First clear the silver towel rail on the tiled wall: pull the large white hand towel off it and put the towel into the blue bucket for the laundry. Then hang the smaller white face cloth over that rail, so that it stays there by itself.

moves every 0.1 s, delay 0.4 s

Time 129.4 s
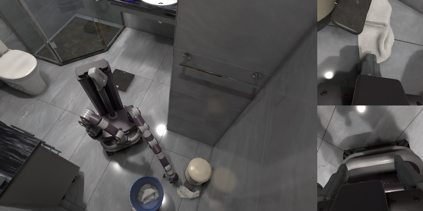C559 R424892379499600500407499462094e369802406 L546983305544566439449462423000e485911390

L488503515510500507500
L487503516510500507500
L487503517509500506500
L487503517508500506500
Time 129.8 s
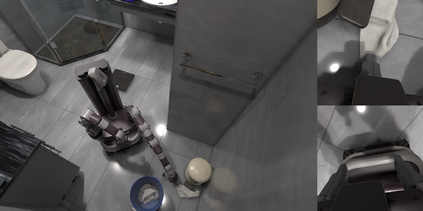C559 R424892379499600500407499462094e370802406 L543983309539574445452466419000e487902387

L486503517508500506500
L486502517507500505500
L487502516506501504500
L490502513505500504500
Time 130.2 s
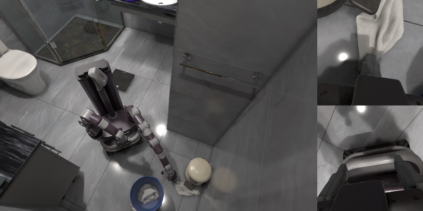C559 R424892379499600500407499462094e370802406 L538983315533583455454472416000e488893385

L493502510504500503500
L495502507503500502500
hold
hold
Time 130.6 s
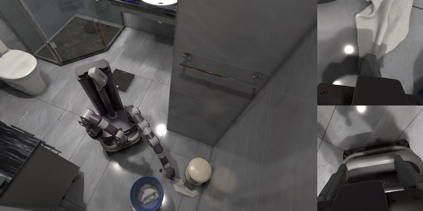C559 R424892379499600500407499462094e370802406 L533984322527588462455476414000e488886385

hold
L499498501
L499496501501501500513
L501492500501503499500
L502490499502504497512
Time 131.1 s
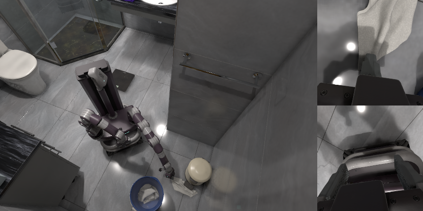C559 R424892379499600500407499462094e370802406 L532984324526590464456478413000e488884385

L504491498503507495500
L505493498504510494511
L505495498505512493500
L505496497505513492500
